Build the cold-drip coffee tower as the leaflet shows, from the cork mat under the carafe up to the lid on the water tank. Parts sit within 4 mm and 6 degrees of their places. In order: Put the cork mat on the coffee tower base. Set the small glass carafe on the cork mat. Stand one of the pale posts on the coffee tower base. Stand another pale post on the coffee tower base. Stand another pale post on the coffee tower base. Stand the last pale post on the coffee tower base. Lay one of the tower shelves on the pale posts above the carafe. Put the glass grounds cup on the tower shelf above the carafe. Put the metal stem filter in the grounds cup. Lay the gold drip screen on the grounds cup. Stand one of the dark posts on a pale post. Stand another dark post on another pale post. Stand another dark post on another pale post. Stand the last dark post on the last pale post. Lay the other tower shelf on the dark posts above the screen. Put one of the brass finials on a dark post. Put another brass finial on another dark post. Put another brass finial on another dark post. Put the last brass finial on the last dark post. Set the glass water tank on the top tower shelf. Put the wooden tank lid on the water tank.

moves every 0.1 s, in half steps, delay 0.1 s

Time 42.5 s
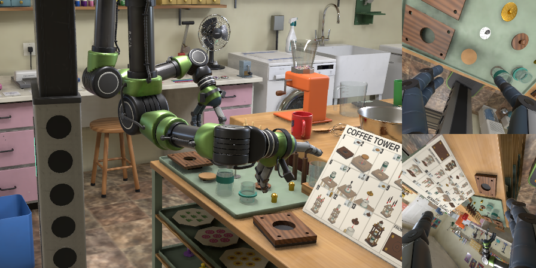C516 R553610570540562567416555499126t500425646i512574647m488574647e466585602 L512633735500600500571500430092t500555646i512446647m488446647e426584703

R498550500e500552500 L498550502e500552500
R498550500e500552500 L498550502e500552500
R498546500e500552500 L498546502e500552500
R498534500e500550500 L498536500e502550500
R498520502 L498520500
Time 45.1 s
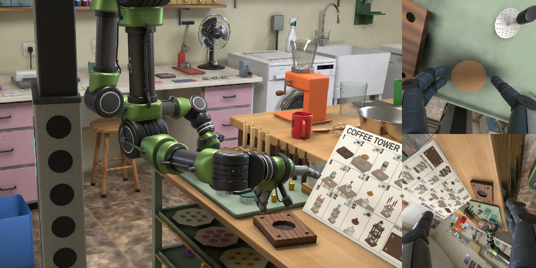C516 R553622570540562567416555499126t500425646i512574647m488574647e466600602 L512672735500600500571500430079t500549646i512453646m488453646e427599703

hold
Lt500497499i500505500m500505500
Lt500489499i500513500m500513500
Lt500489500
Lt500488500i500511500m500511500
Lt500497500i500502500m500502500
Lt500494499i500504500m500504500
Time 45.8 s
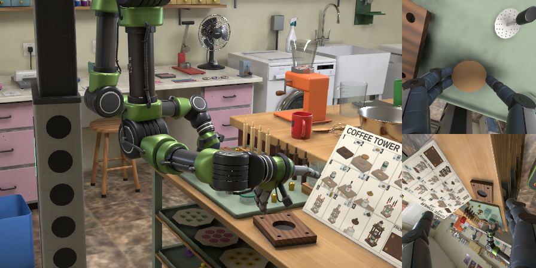C516 R553622570540562567416555499126t500425646i512574647m488574647e466600602 L512672735500600500571500430057t500538646i512464646m488464646e427599703

L498500502t500490498i500507499m500507499
Li500508499m500508499
Lt500489499i500510499m500510499
hold
hold
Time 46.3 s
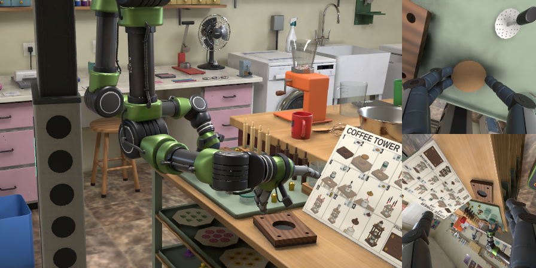C516 R553622570540562567416555499126t500425646i512574647m488574647e466600602 L512672735500600500571500430056t500537645i512464646m488465646e427599703

Lt500489498
hold
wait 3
L498490500
L500482500
L500468500
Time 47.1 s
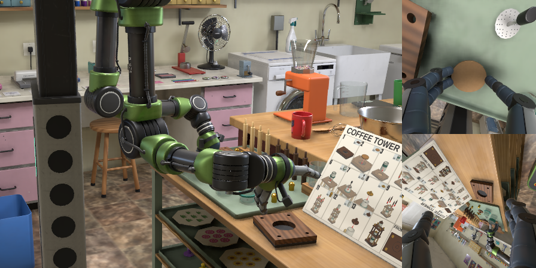C516 R553622570540562567416555499126t500425646i512574647m488574647e466600602 L512671735500600500571500430056t500537645i512465647m488465647e427599703

L500456500
L500432498
L501412494
L507398483
L514396466
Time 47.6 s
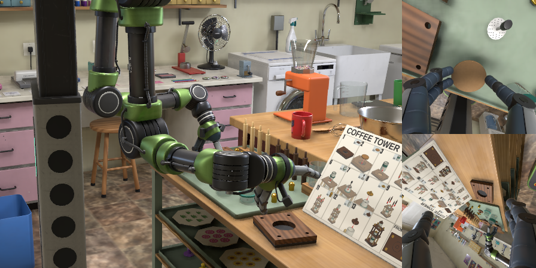C516 R553622570540562567416555499126t500425646i512574647m488574647e466600602 L513660735501600500571500430056t500537645i512465647m488465647e426599703

L528418440500506500500
L540444415500510500500
L549474397498514500500
L550490389498512500500
L551498387498512500500
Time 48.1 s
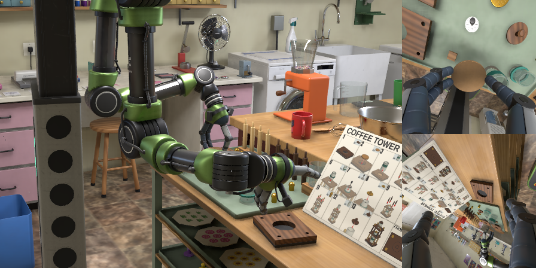C516 R553622570540562567416555499126t500425646i512574647m488574647e466600602 L519644721500600501568500427056t500537645i512465647m488465647e427599705

L550500391498512500500
L550502389498512500500
L553504387498512500500
L551502385498512500500
L551500387498512498500
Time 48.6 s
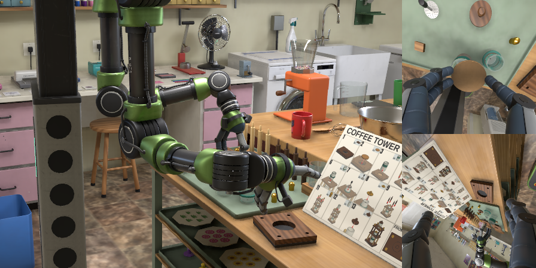C516 R553622570540562567416555499126t500425646i512574647m488574647e466600602 L531644697500600501561501421056t500537645i512465647m488465647e435600709

L549498386498512498500
L549498386498512498500
L551498385498514500500
L553500385498514500500
L553502385498514500500
